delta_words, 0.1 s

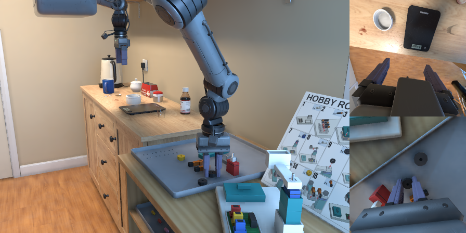R 114 422 906, 0 100 0, -100 0 -7, 25. L -279 158 1689, 0 100 0, 42 0 -91, 94. Base. Camera 441, 0 26 97, 100 0 0

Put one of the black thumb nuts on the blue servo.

R up 6 close 24 B500500500
